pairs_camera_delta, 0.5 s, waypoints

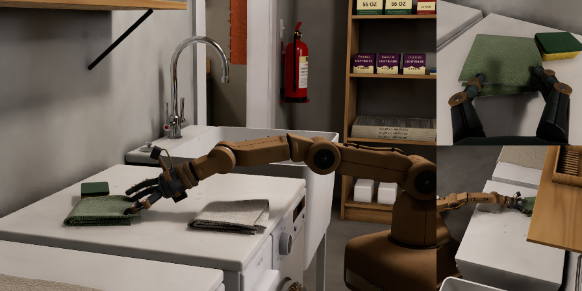R -191 126 1315, -89 44 8, -6 -30 95, 75, tips 0 -46 122, 10 44 123, -10 43 123. Camera 415, -1 -98 -20

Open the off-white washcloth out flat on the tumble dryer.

position x=+29 y=-8 z=+41 rotation rx=-0.2 ry=+7.9 rz=-7.8 grip=+1 thumb thumb_x=+0 thumb_y=+1 thumb_z=+0 index index_x=+0 index_y=+0 index_z=+0 middle middle_x=+0 middle_y=+3 middle_z=+0
